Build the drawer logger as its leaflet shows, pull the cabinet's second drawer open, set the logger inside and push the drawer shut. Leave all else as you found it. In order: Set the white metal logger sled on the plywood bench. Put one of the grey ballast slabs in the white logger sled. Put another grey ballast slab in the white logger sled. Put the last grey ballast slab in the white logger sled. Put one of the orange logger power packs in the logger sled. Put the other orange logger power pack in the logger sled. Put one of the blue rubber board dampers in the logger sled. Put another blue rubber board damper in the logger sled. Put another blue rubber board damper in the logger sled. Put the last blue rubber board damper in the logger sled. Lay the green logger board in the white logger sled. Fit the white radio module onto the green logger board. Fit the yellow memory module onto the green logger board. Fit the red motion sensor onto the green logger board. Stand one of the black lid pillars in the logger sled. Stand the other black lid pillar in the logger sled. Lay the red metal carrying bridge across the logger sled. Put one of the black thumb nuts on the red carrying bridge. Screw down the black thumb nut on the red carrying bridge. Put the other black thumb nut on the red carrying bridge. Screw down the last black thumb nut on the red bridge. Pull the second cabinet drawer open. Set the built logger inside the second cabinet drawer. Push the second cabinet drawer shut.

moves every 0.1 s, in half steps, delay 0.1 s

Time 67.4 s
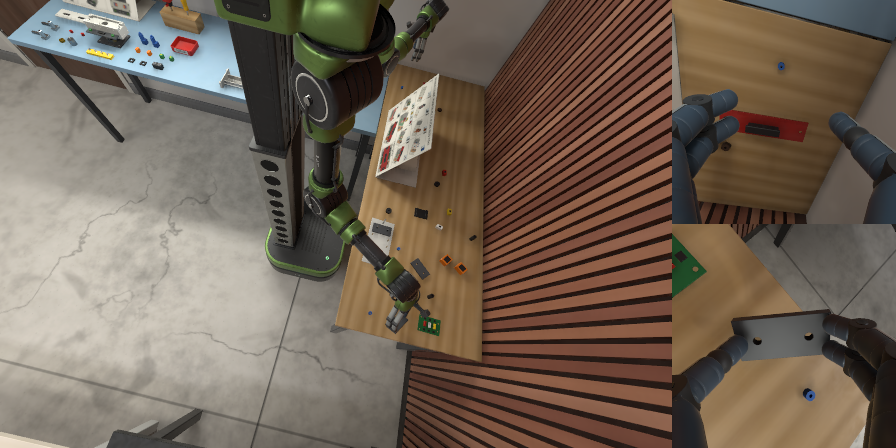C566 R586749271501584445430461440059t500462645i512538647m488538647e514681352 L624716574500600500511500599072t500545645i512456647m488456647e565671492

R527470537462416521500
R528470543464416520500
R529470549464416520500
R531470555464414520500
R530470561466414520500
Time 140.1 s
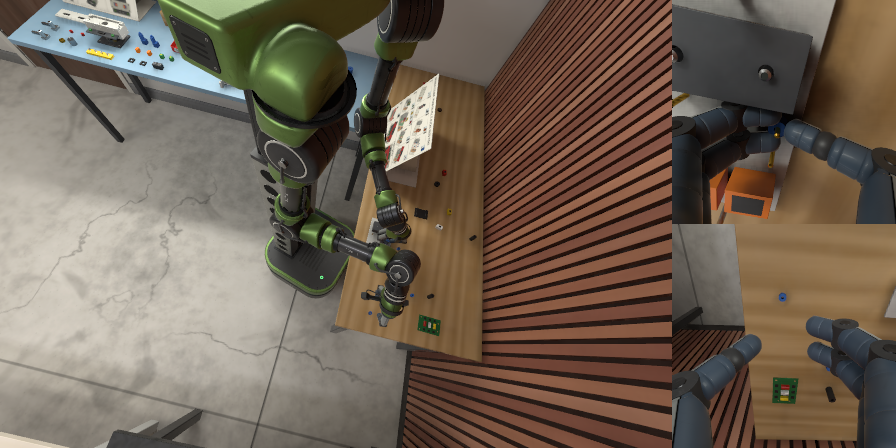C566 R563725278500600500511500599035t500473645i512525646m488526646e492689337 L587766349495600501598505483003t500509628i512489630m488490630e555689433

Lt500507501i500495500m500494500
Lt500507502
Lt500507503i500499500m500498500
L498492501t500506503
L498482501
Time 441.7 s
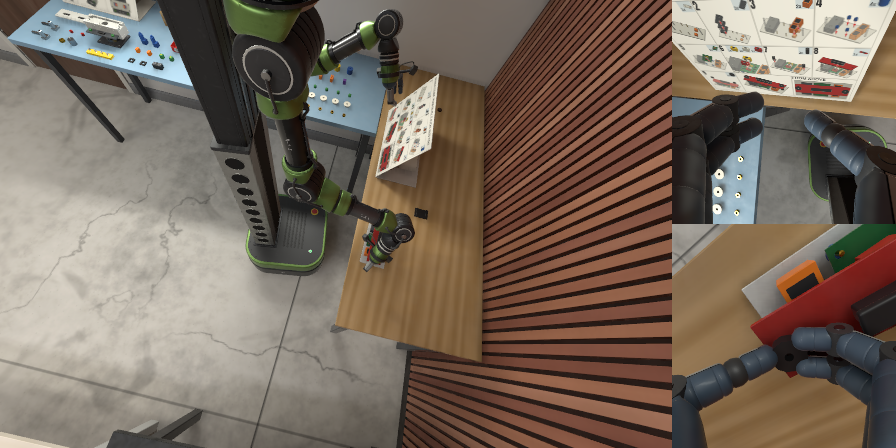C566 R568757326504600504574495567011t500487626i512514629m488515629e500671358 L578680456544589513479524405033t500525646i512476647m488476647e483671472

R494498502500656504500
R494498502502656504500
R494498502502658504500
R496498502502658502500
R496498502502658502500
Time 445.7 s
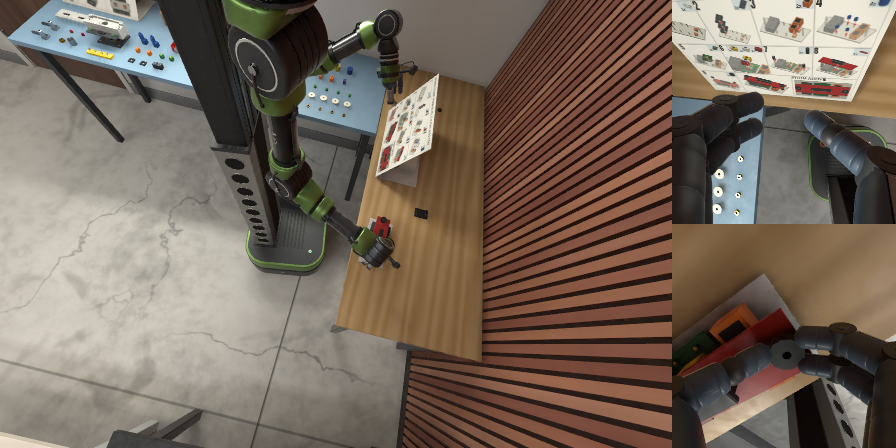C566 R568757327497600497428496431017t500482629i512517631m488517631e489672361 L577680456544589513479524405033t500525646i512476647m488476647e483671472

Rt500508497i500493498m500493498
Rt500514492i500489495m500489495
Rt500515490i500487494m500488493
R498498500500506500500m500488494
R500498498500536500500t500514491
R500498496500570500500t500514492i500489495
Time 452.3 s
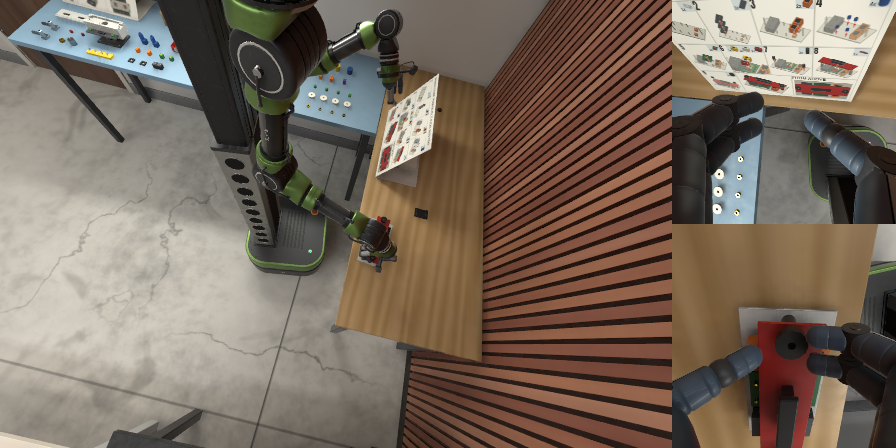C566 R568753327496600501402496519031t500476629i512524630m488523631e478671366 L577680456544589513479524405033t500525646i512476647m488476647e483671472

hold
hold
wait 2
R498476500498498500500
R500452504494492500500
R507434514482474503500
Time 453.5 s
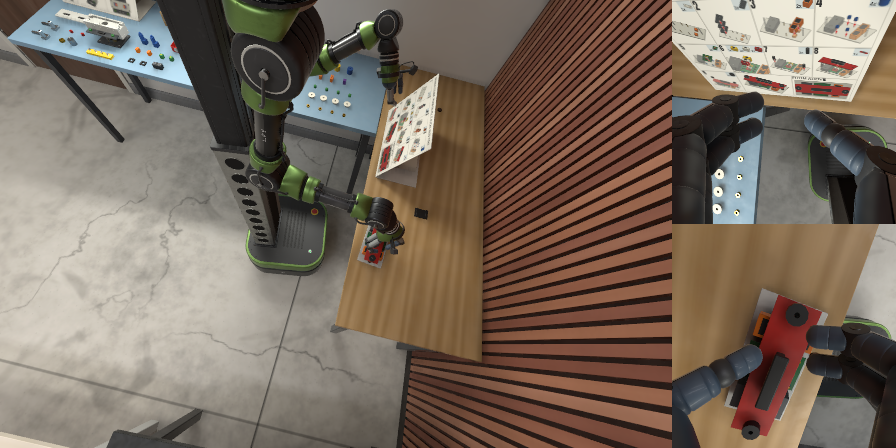C566 R572736332498596472403491478031t500476629i512524630m488523631e473670364 L577680456544589513479524405033t500525646i512476647m488476647e483671472

R523430544450420504500
R523428542450420504500
R525428542450420502500
R525428542448422502500
R523428540448422500500
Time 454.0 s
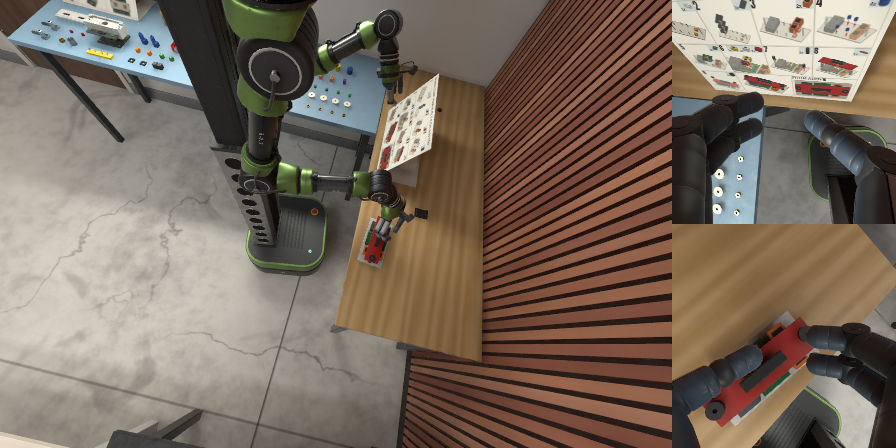C566 R578721340520580444428473436031t500476629i512524630m488523631e467669360 L577680456544589513479524405033t500525646i512476647m488476647e483671472

R523430540448422500500
R521432539450420498500
R521432539450420498500
R521432539450420498500
R521430539448420496500
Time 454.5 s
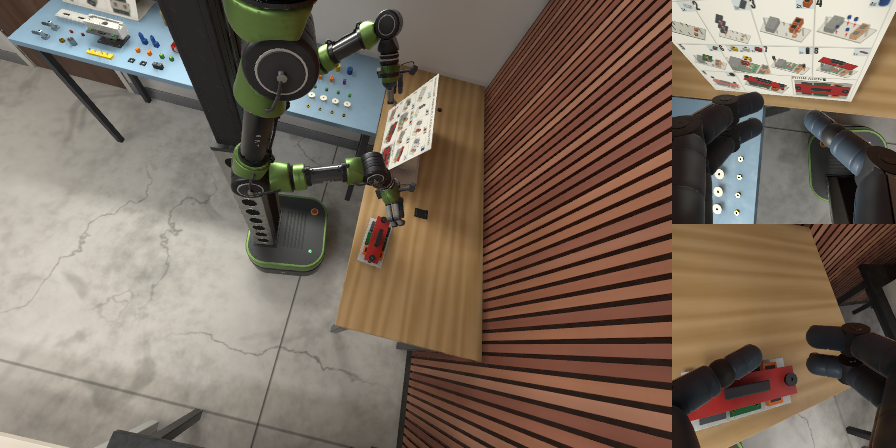C566 R583707348554558439469447421031t500476629i512524630m488523631e462668357 L577680456544589513479524405033t500525646i512476647m488476647e483671472

R523430536447420494500
R521430535447420494500
R520432533449422492500
R520432533449422492500
R522432532449420492500
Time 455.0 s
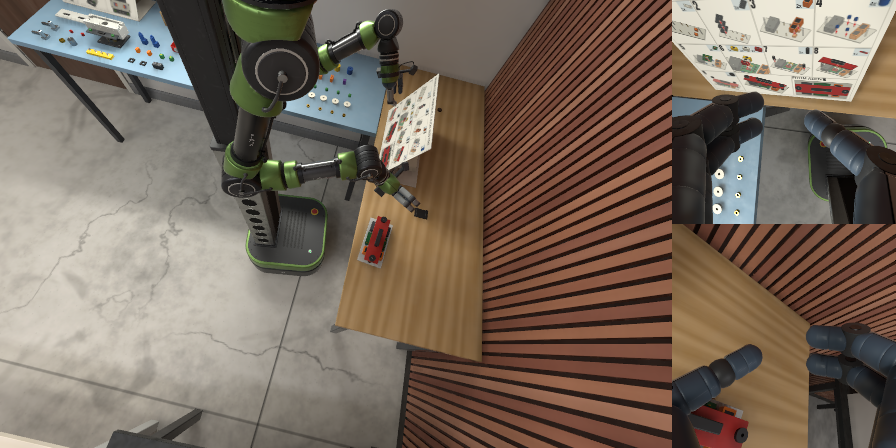C566 R588692355585537461506421438031t500476629i512524630m488523631e457666357 L577680456544589513479524405033t500525646i512476647m488476647e483671472

R525428534447420490500
R527428534447420488500
R527428534449420488500
R526430532449420488500
R526430532449420488500
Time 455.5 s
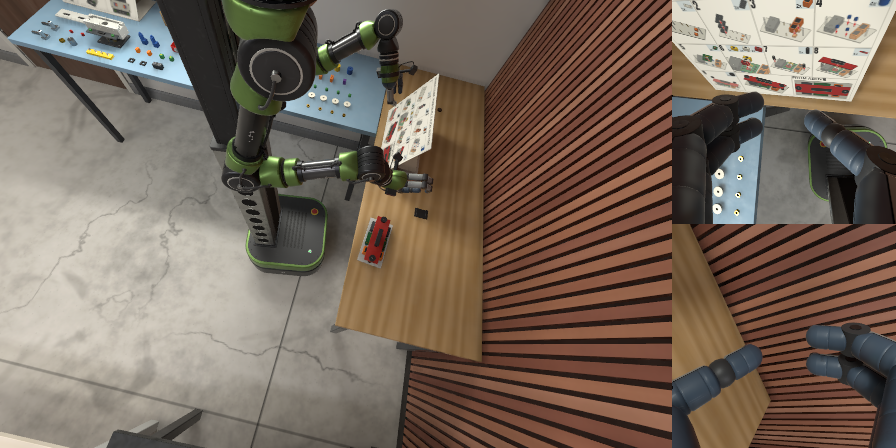C566 R594678363597523502523405479031t500476629i512524630m488523631e460667362 L577680456544589513479524405033t500525646i512476647m488476647e483671472

R524432530451424486500
R522436526455430487500
R518448521463444489500
R513460515473458492500
R507476510484474495500
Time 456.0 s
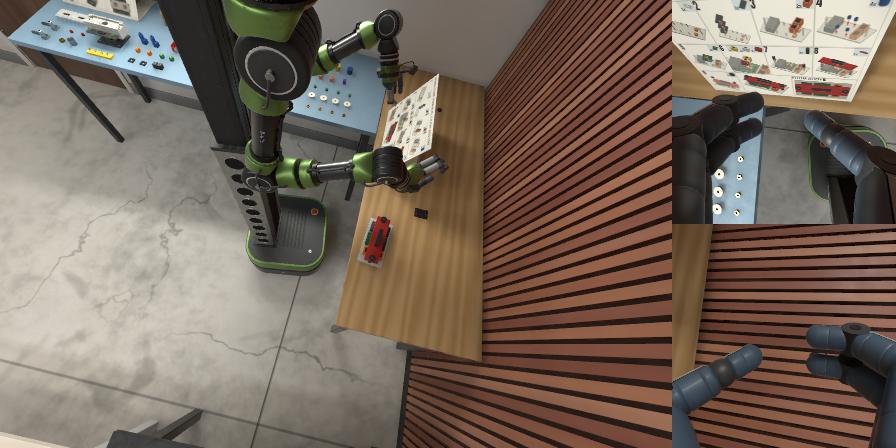C566 R599666369590521539516403517031t500476629i512524630m488523631e473670363 L578680456544589513479524405033t500525646i512476647m488476647e483671472

hold
hold
hold
hold
Rt500500501i500500501
Rt500494507i500505506m500506506
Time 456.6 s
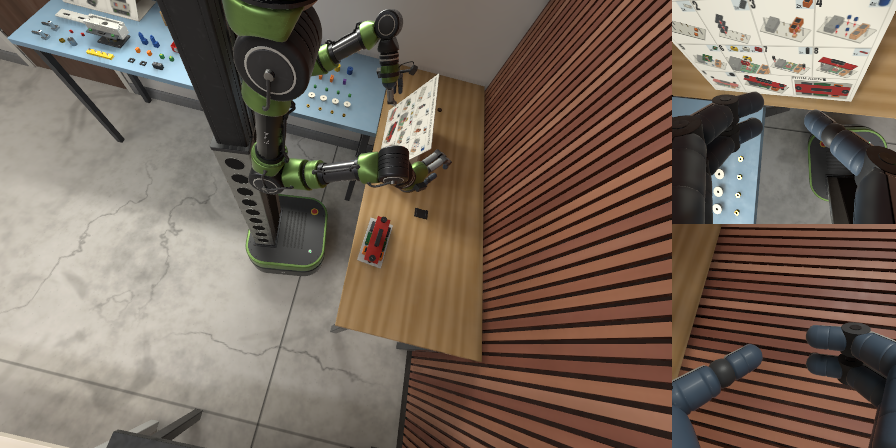C566 R599665369587522543514403521031t500476629i512524630m488523631e475671363 L577680456544589513479524405033t500525646i512476647m488476647e483671472

Rt500478516i500521515m500521515
Rt500461516i500538516m500539516
Rt500460509i500542509m500542509
Rt500474502
Rt500488499i500514498m500514498
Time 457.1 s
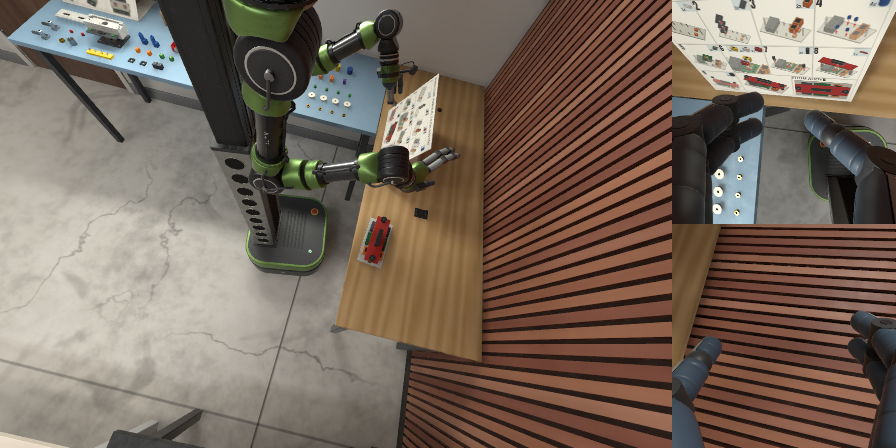C566 R599665369587522543514403521121t500431647i512569647m488569647e475671363 L577680456544589513479524405033t500525646i512476647m488476647e483671472

Rt500493499i500505499m500505499
Rt500496499
Rm500501500
B499497498
B497491495
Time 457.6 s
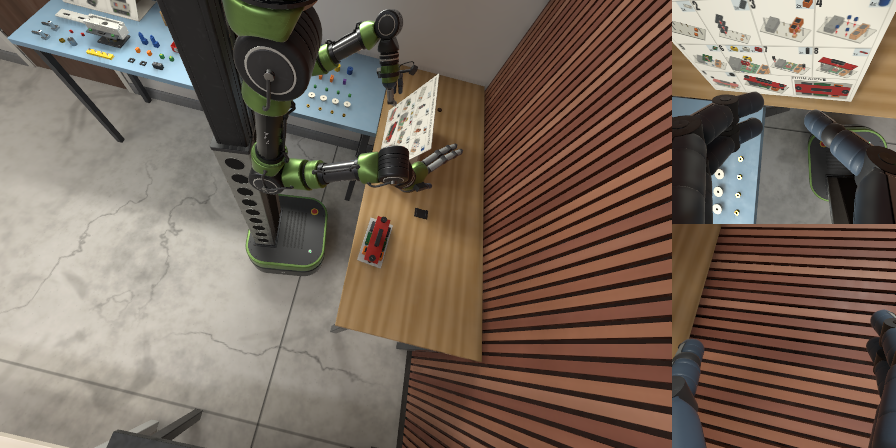C566 R599665369587522543514403521126t500425645i512574646m488574646e475671362 L578680456544589513478524405033t500525646i512476647m488476647e483671471

B494485491
B492479487
B489473484
B487466480
B485461477
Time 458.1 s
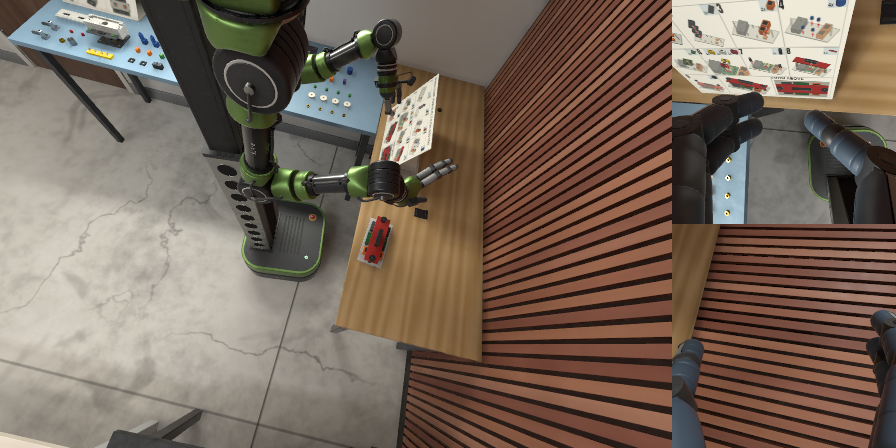C566 R590665351590522538515403520126t500425645i512574646m488574646e466671351 L573680439545589510474524407033t500525646i512476647m488476647e480671459

B483457474
B481452471
B479448468
B477444466
B476441464
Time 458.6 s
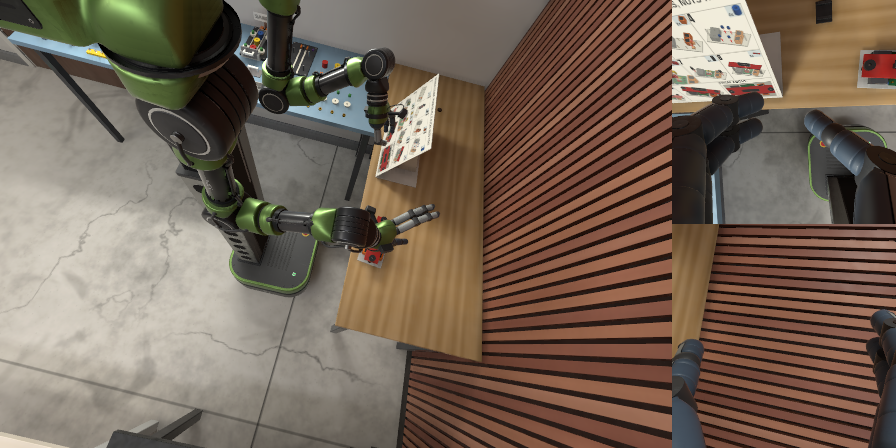C566 R572665317593522530517403519126t500425645i512574646m488574646e451671332 L564680406545589506465524410033t500525646i512476647m488476647e474671439

B475437463
B474435461
B473433460
B472433459
B472432459
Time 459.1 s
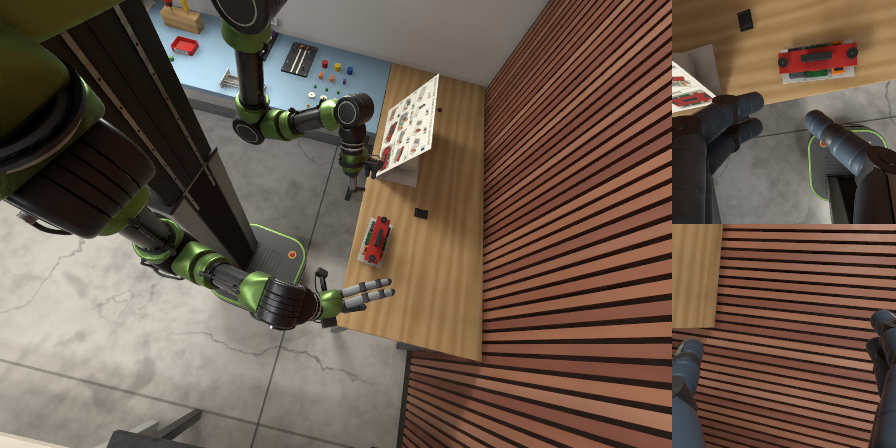C566 R539665271596522516519403516126t500425645i512574646m488574646e422671304 L544680360546589500452524416033t500525646i512476647m488476647e460671406

B472432458
B472432459
B472433460
B473435461
B475437462
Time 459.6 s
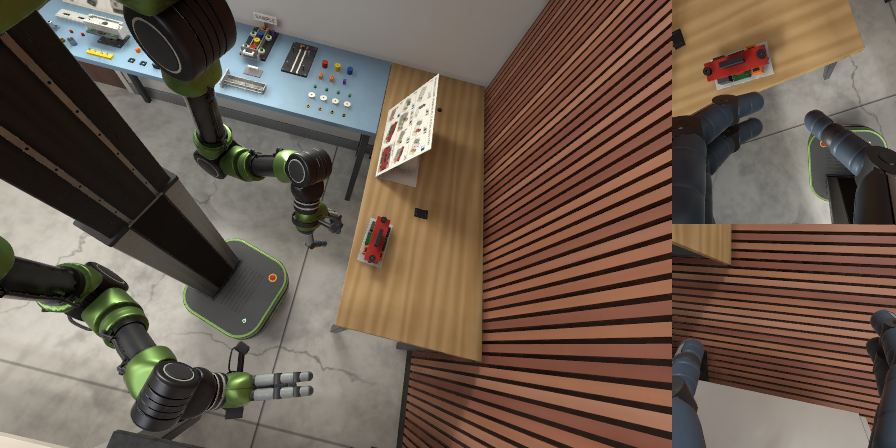C566 R497665228598522501522403513126t500425645i512574646m488574646e386671279 L515680316545589493440524424033t500525646i512476647m488476647e439671374

B476440463
B477443465
B478447468
B481451471
B483455473
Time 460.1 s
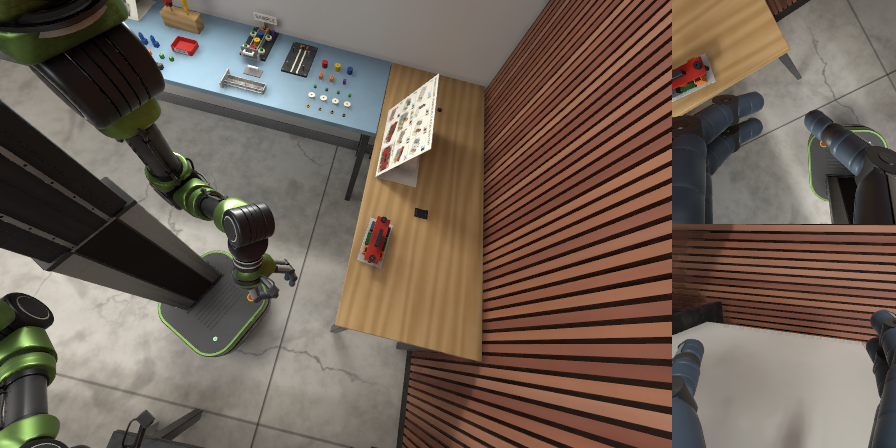C566 R453665195597522487523403510126t500425645i512574646m488574646e347671259 L483680279544589486430525433033t500525646i512476647m488476647e414671345

B484460476
B486466479
B489472483
B492477487
B494483490
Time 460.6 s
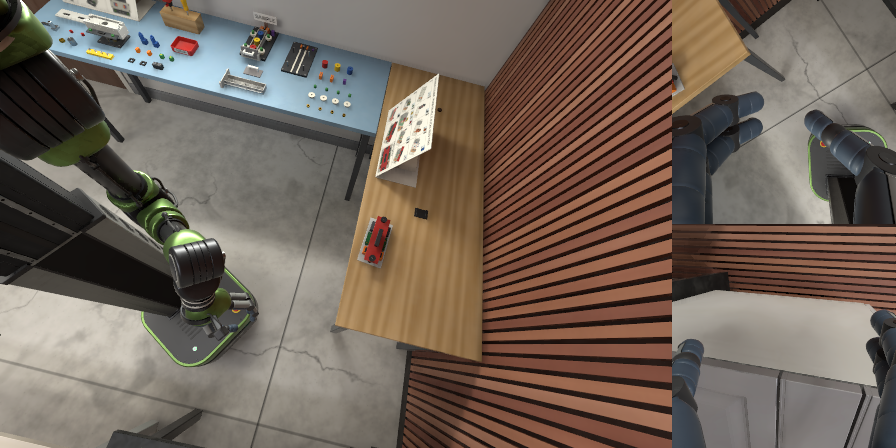C566 R429665181596522481524403508126t500425645i512574646m488574646e330671253 L465680263543589483425525438033t500525646i512476647m488476647e402671334

B496490494
hold
hold
hold
hold
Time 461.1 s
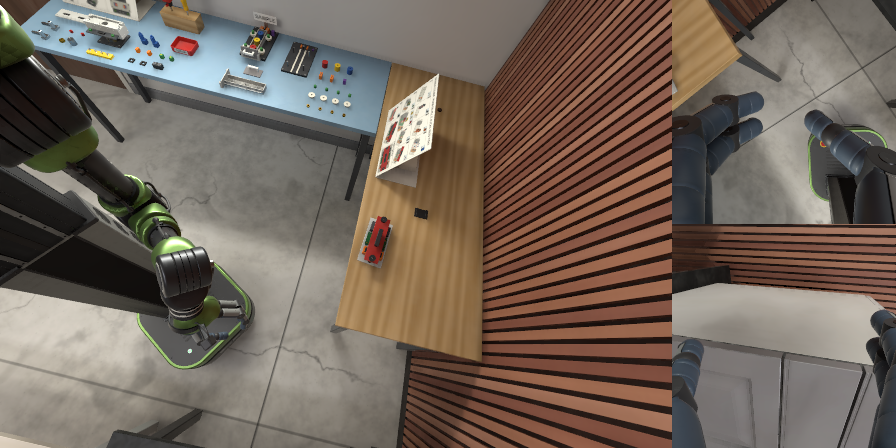C566 R425665179595522479524403508126t500425645i512574646m488574646e324671251 L462680260543589483424524439033t500525646i512476647m488476647e398671331

hold
hold
R492496480500502497500t500504500i500495500m500495500
R489494456500506497500t500512500i500487500m500488500
R483490423500510494500t500512500i500488500m500488500
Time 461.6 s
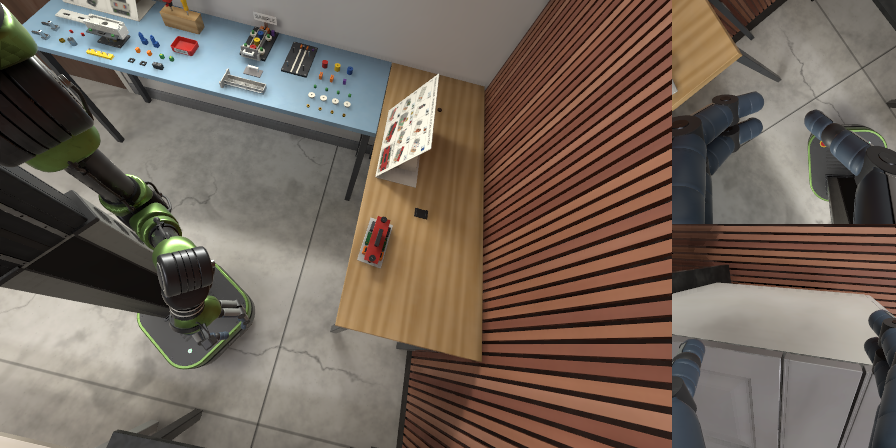C566 R424665176595521478523403507121t500430646i512568647m488568647e325671250 L462680260543589483424524439033t500525646i512476647m488476647e398671331

R480488396502514493500t500511500i500489500m500489500
R474486372503518492500t500511500i500489500m500489500
R470484356502520490500t500511500i500488500m500489500
R463484349502522490500t500511500i500489500m500489500
R462484347500522489500t500511500i500488500m500489500
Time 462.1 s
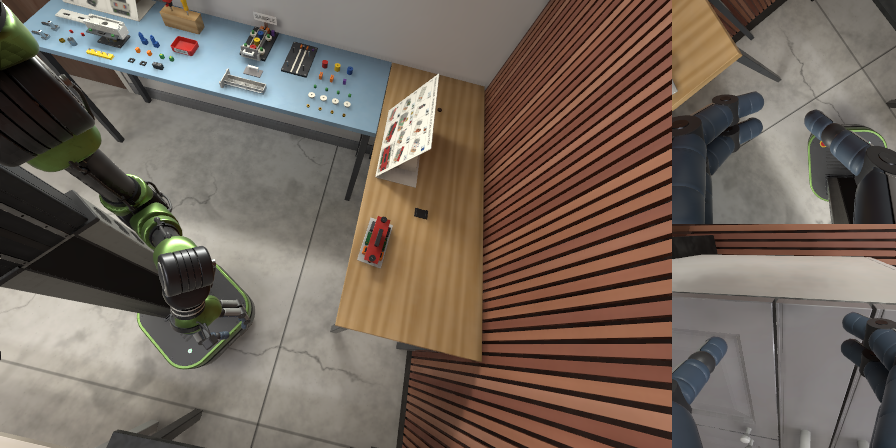C566 R420662151593516468518402504085t500448646i512550647m488551647e334672239 L462680260542589483424524439033t500525646i512476647m488476647e398671331

R463484349500524489500t500511500i500495500m500489500
R465486350500524489500t500506500i500495500m500495500
R466486352502524490500t500502500i500497500m500498500
R467486350500524492500t500505500i500495500m500496500
R467484350499524490500t500514498i500490499m500489499
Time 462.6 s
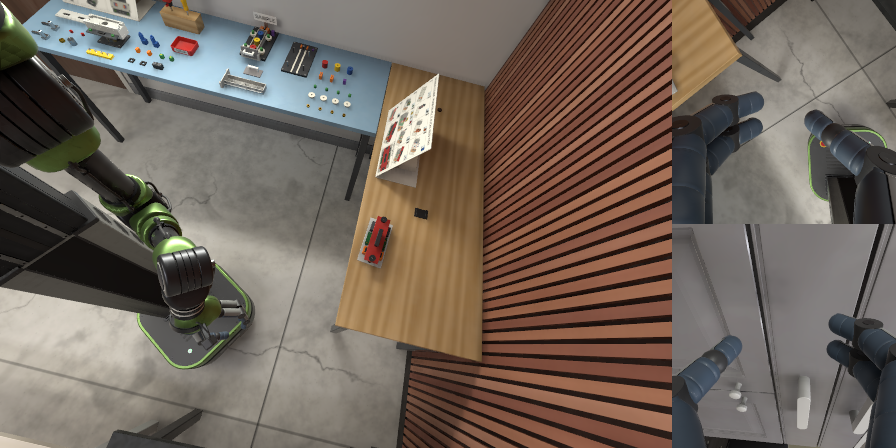C566 R413659120588510454511401501067t500458646i512542647m488542647e340670221 L462680260542589483424524439033t500525646i512476647m488476647e398671331

R467482350499526490500t500504500i500497500m500497500
R465482350500526489500t500497500i500501500m500502500
R465484350500526489500
R466484357499524490500
R468486371497522491500t500498500
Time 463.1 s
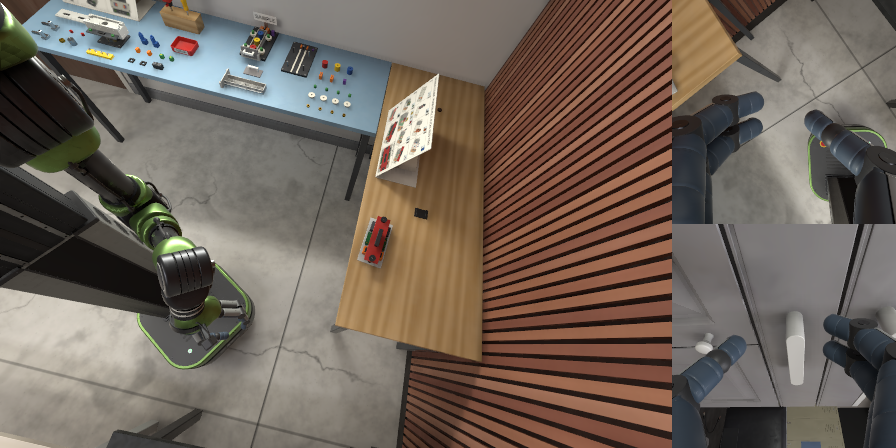C566 R407657091581504441504400499062t500460646i512539647m488539647e342665206 L462680260543589483424524439033t500525646i512476647m488476647e398671331

R474488399499518493500
R480490426500514494500
R489492459
R494494481
hold
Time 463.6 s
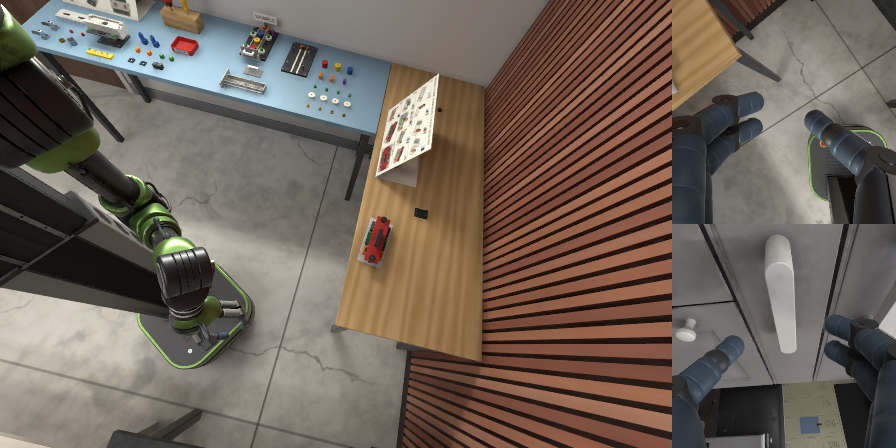C566 R403655073575500434499400500064t500459646i512540647m488540647e343658193 L462680260543589483424524439033t500525646i512476647m488476647e398671331

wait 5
R501496504
hold
hold
R501498504
hold
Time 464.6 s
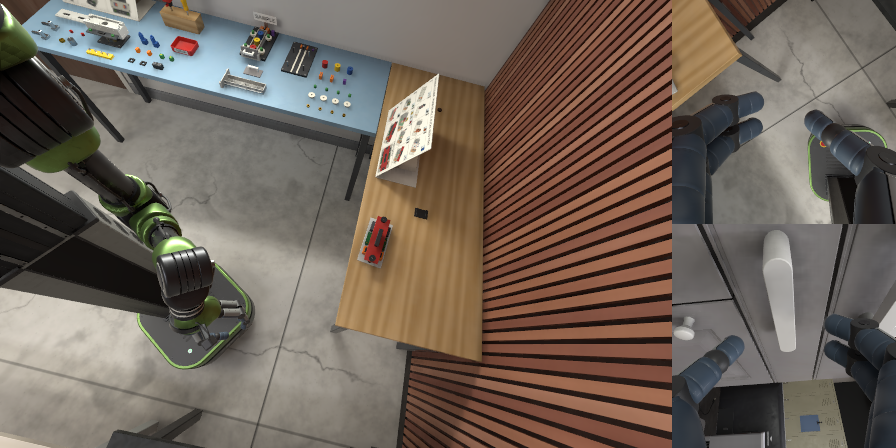C566 R403655073574500433500400500064t500459646i512540647m488540647e344658192 L462680260543589483424524439033t500525646i512476647m488476647e398671331

hold
R513498491
R526498476
R540496463
R545496458
R544496462
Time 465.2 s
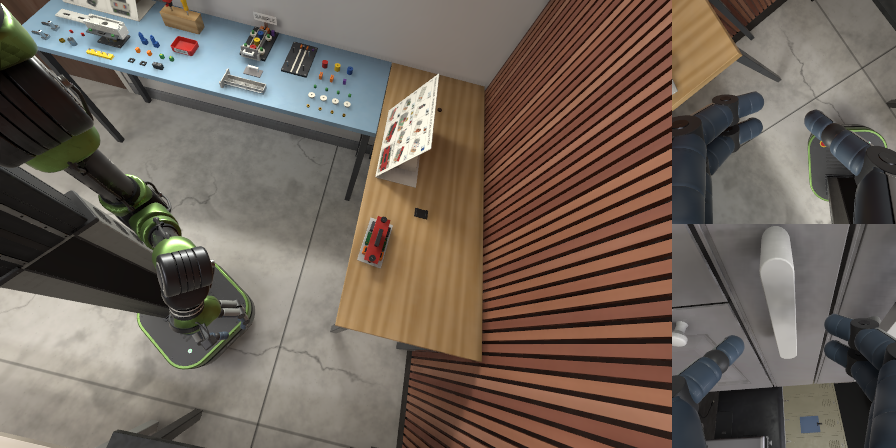C566 R407655069574500433499400500064t500459646i512540647m488540647e345656189 L462680260543589483424524439033t500525646i512476647m488476647e398671331

R539498466
R535498470
R532496473
R531496474
R528498477
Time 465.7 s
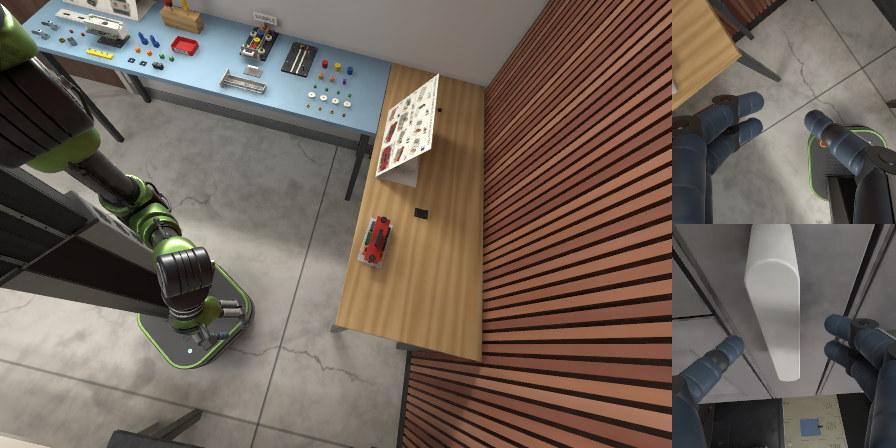C566 R415655061575500433499400500064t500459646i512540647m488540647e350648180 L462680260543589483424524439033t500525646i512476647m488476647e398671331

R520498484
hold
hold
R500496503t500504500i500496500m500496500
Rt500512500i500488500m500488500
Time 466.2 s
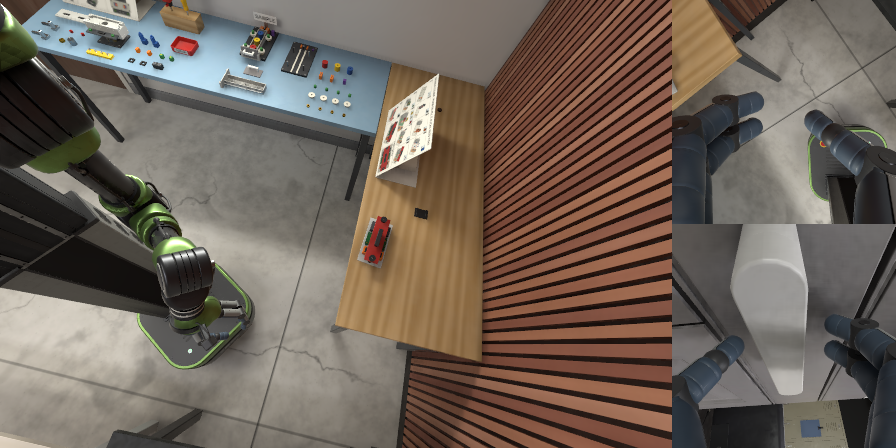C566 R418655058574500433500400500063t500460646i512539647m488539647e352646178 L462680260543589483424524439033t500525646i512476647m488476647e398671331

Rt500512500i500488500m500488500
Rt500512500i500488500m500488500
Rt500512500i500488500m500488500
Rt500513500i500488500m500488500
Rt500512500i500488500m500488500
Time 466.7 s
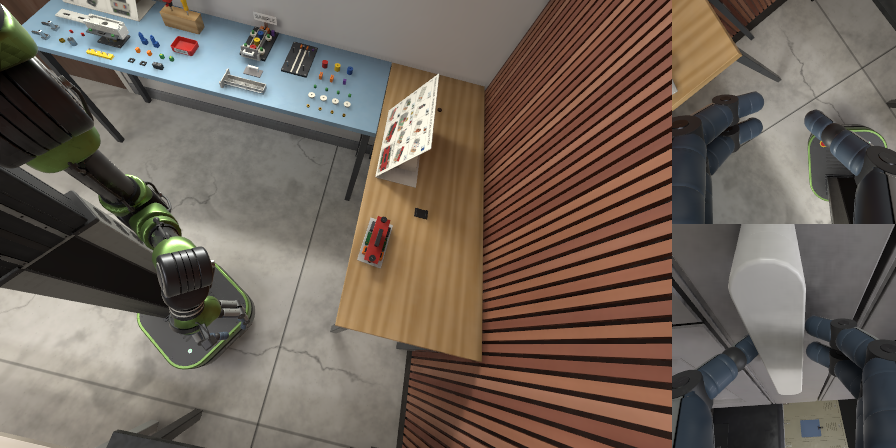C566 R418655058574500433500400500029t500477646i512523647m488523647e352646178 L462680260543589483424524439033t500525646i512476647m488476647e398671331

Rt500504499i500497499m500497499
Rt500511496i500491497m500491497
Rt500514494i500490496m500488496
Rt500510496i500492498m500490497
Rt500510496i500494498m500489496
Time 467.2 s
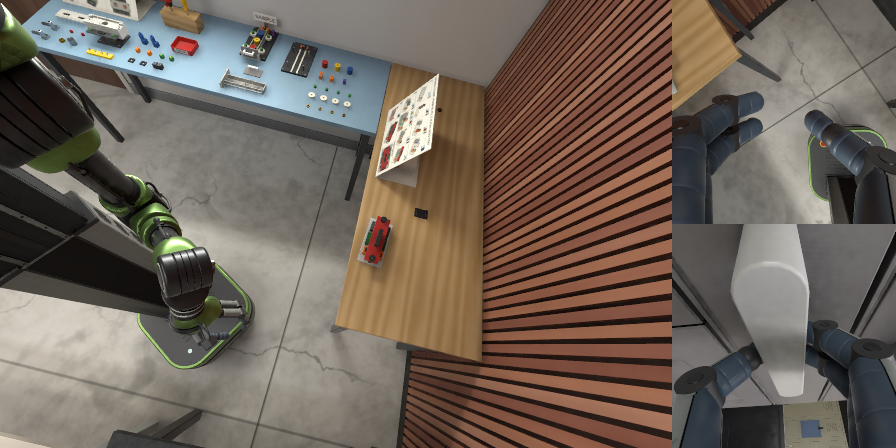C566 R419655058575500433500400500004t500489643i512508644m488514646e352646178 L462680260542589483424524439033t500525646i512476647m488476647e398671331

Rt500508496m500490496
Rt500510496i500495499m500488496
hold
hold
Rt500508497i500499500m500490496
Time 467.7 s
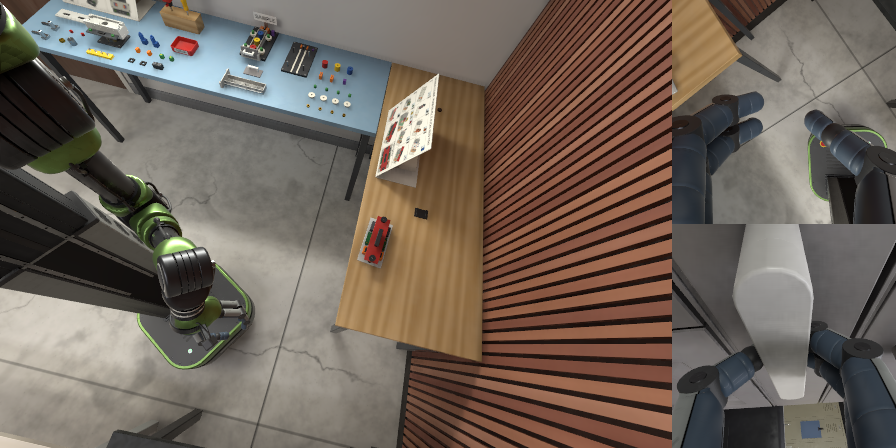C566 R419655058575500433500400500000t500491643i512503643m488512646e352646178 L462680260542589483424524439033t500525646i512476647m488476647e398671331

R487494507t500505499i500503501m500493498
R480494508t500503500i500504502m500495498
R470494509t500502500i500505502m500496498
R463494510t500501500i500505502m500496498
R447494514t500500499i500504502m500497499
R430496519t500500499i500504502m500497499
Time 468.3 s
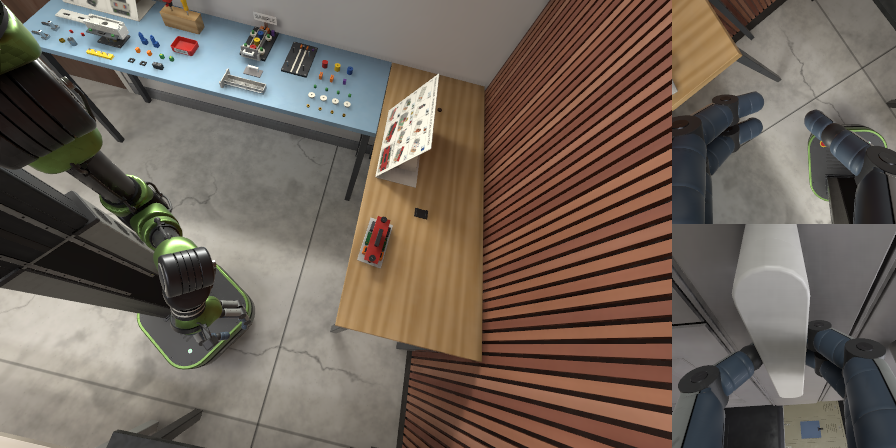C566 R417655059575500434500400500005t500488645i512508645m488514647e350647179 L463680260542589483424524439033t500525646i512476647m488476647e398671331

R411496522i500503501m500497499
R400498525t500502499m500497498
R394498524t500503499m500496498
R393496523t500505499i500499499m500495498
R394496524t500506498i500497499m500493498
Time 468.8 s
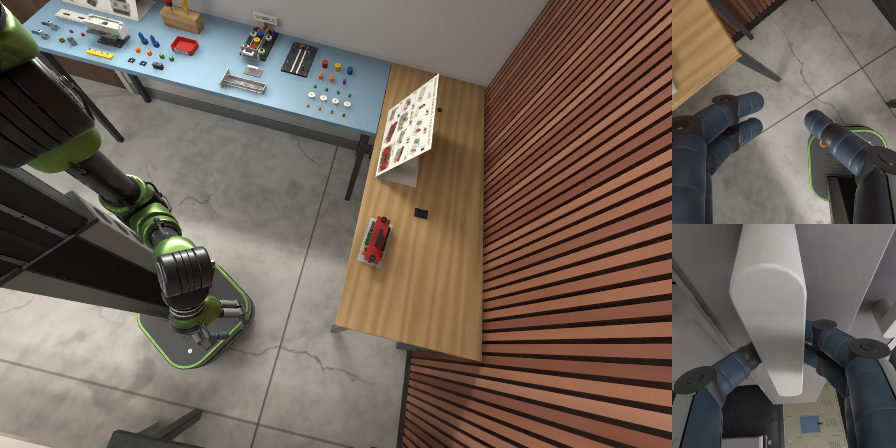C566 R401655062574500433500400500010t500486645i512511646m488515647e344652183 L462680260543589483424524439033t500525646i512476647m488476647e398671331

R396496526t500506498i500497499
R396498526m500493498
R394496527m500494498
R396496529t500503499m500495498
R396494529t500502499i500501500m500496498
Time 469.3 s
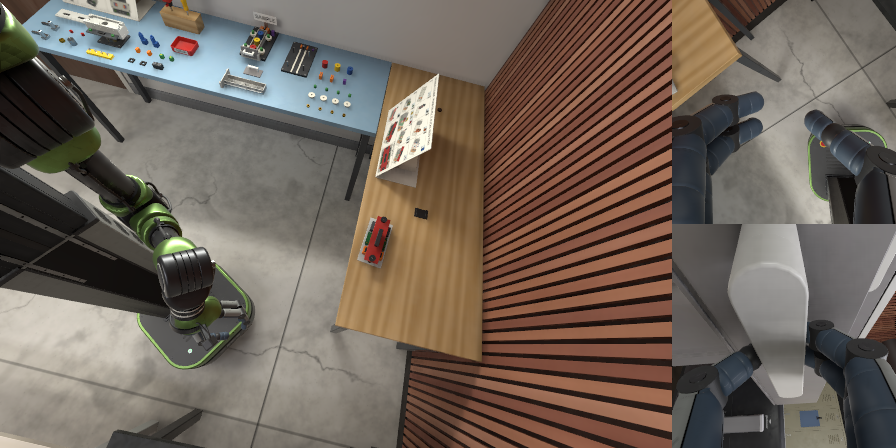C566 R379655067574500433500400499005t500488645i512509645m488513647e334657189 L462680260542589483424524439033t500525646i512476647m488476647e398671331

R396492529t500501500i500502501m500497499
R397492527t500501500
R397492527
R397494527m500498499
R397494527t500502499i500501500m500499499
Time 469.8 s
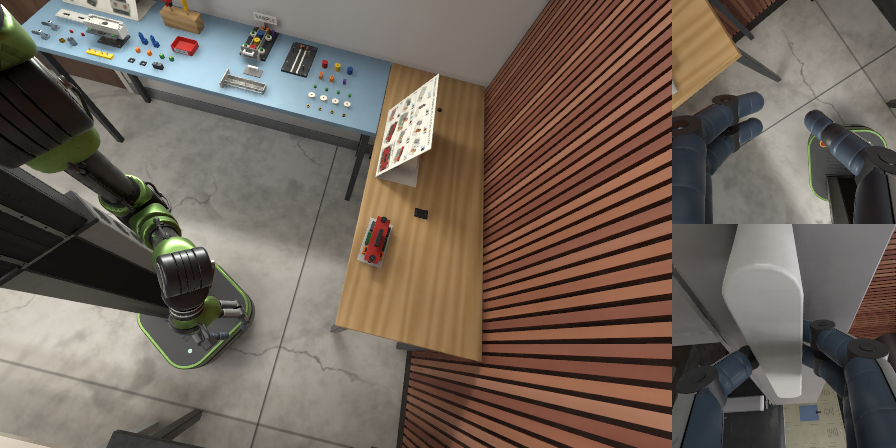C566 R359654072574500433500400499008t500486646i512510646m488512646e327658192 L462680260543589483424524439033t500525646i512476647m488476647e398671331

R398496529
R406496528t500502499i500502500m500499500
R418496524i500501500
R441498519t500505499i500499500
R467496514t500505498m500498499
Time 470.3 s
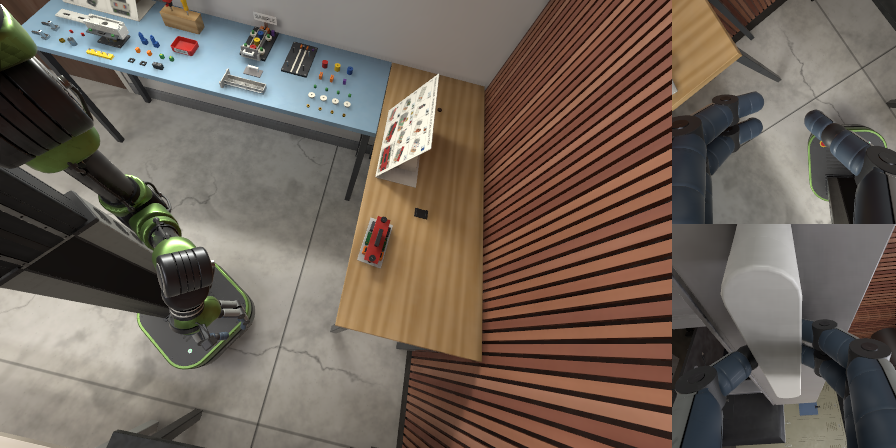C566 R341654076574500433500400500009t500486645i512512646m488512647e320659194 L462680260543589483424524439033t500525646i512476647m488476647e398671331

Rt500504499
Rt500503499
R501496504t500502499i500501500m500499500
hold
Rt500502499m500501500
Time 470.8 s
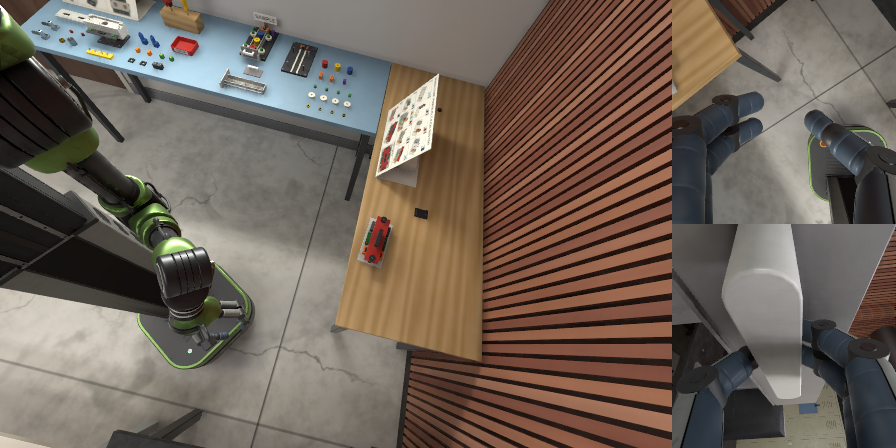C566 R338654077574500433499400500007t500487645i512511646m488512646e320659194 L462680260543589483424524439033t500525646i512476647m488476647e398671331

Rm500500499
Rm500499499
Rt500504499i500499500m500498499
Rt500505498m500497499
Ri500498499
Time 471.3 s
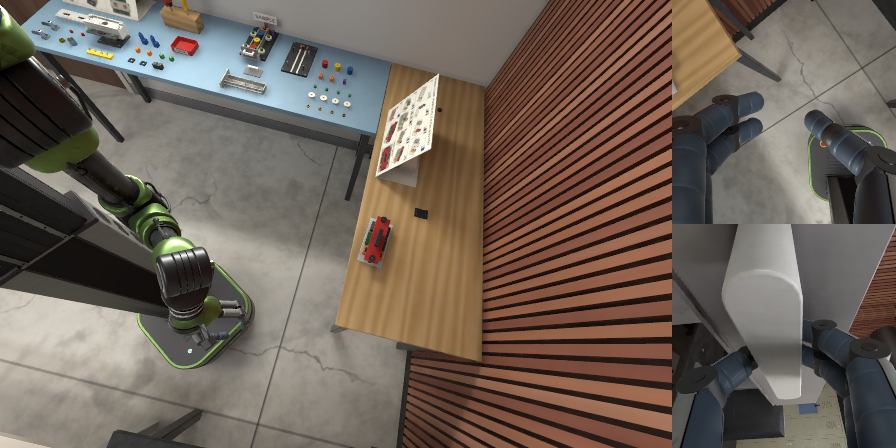C566 R338654077574500433499400500007t500487645i512511646m488512646e320659194 L462680260543589483424524439033t500525646i512476647m488476647e398671331

hold
Ri500499500
hold
R494498505t500505498i500499500
R490498507t500504499
R488498505t500502500m500499500
Rt500499500i500501500m500501500
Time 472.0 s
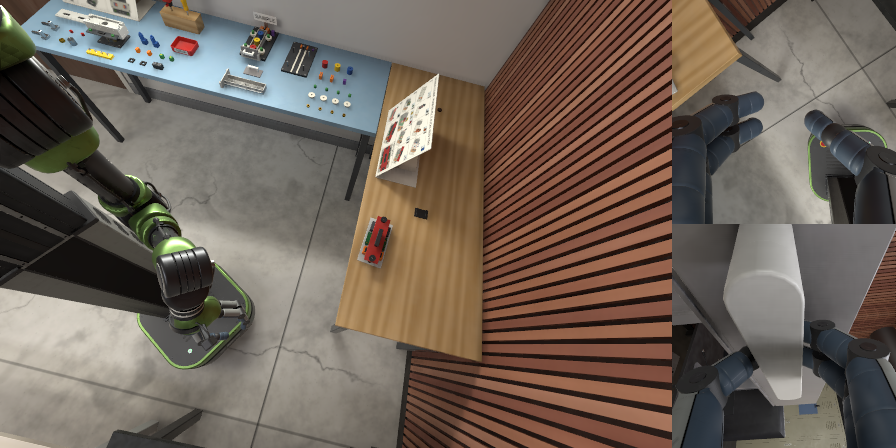C566 R338655077575500433499400500005t500488645i512509645m488511646e320659194 L462680260543589483424524439033t500525646i512476647m488476647e398671331

R491496505t500498500i500503500m500502500
Rt500496500i500504500m500503500
Rt500496500i500505501m500504500
Rt500489500i500512501m500511500
Rt500479499i500520501m500521500
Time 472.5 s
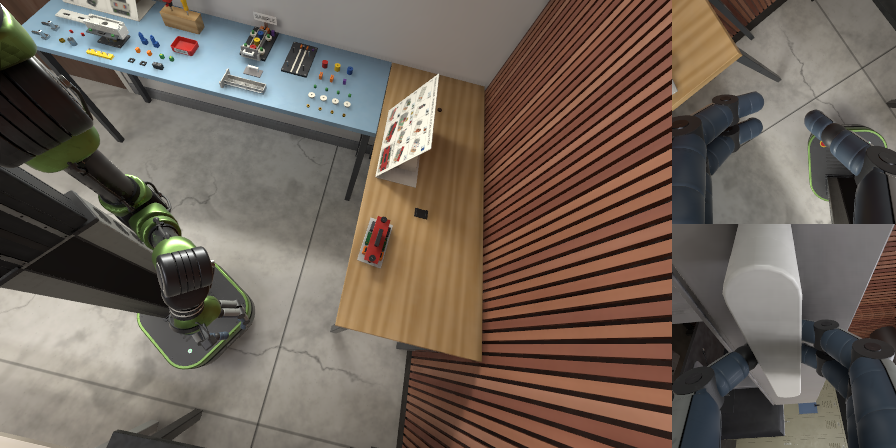C566 R336654077574500433500400500014t500483645i512513645m488516646e319659194 L462680260543589483424524439033t500525646i512476647m488476647e398671331

Rt500477500i500523501m500524500
Rt500485500m500516500
R501498504i500510500
hold
hold
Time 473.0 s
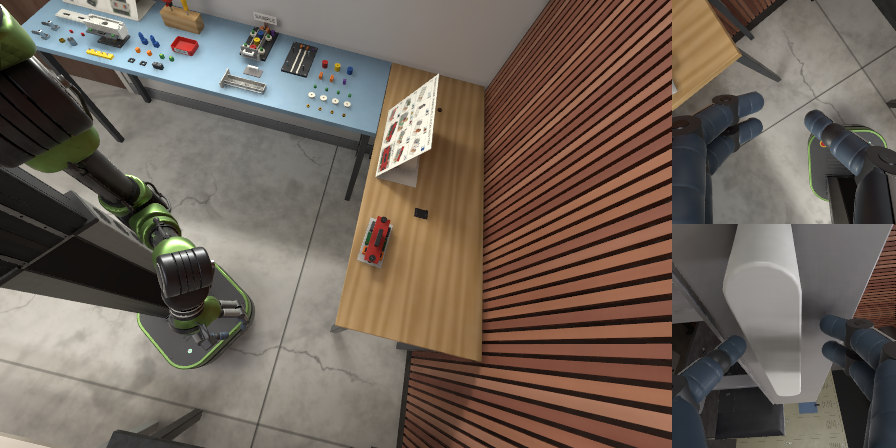C566 R336654077574500433500400500060t500460645i512537647m488538646e319659194 L462680260543589483424524439033t500525646i512476647m488476647e398671331

R487498515
R472500532
R450502552
R435506566500500503500
R426530577501502507500
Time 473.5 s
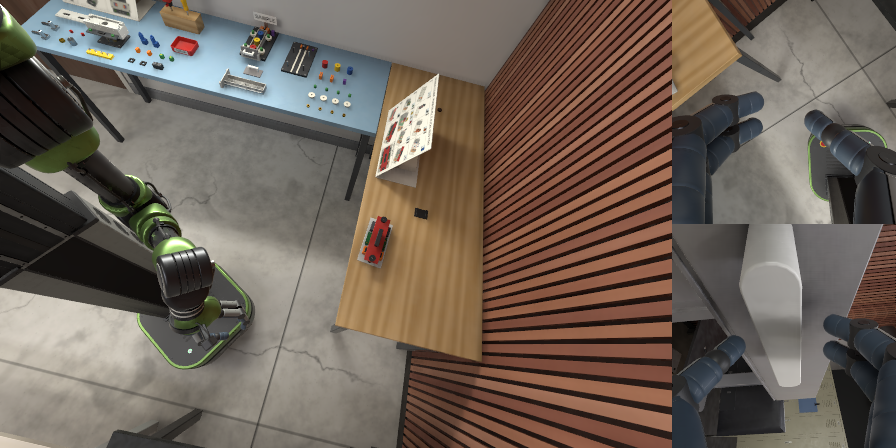C566 R331655082574500433500400499062t500460645i512539646m488539646e318661198 L462680260543589483424524439033t500525646i512476647m488476647e398671331

R426560582505502514500
R435592585512502519500
R447614587518500522500
R467628588523496525500
R485634590527492526500
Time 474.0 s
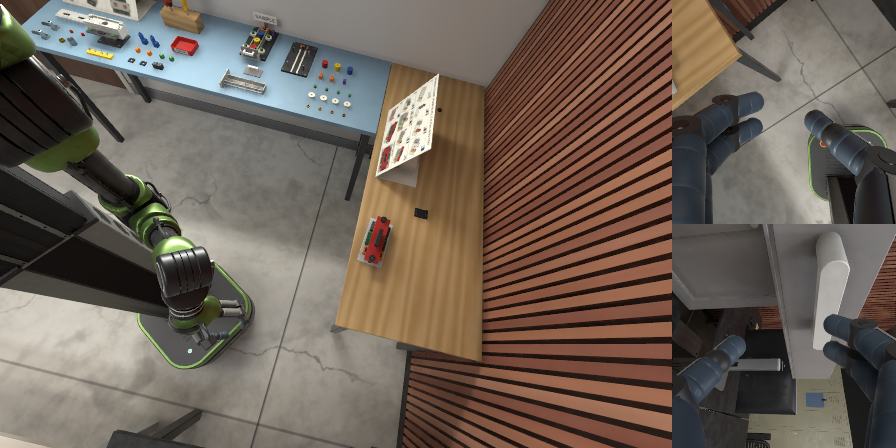C566 R318671098573513433511401493062t500460645i512539646m488539646e318666210 L462680260543589483424524439033t500525646i512476647m488476647e398671331

R505636591531490528500
R521638590536486527500
R533634592537484525500
R542628592539482527500
R547624598539478527500
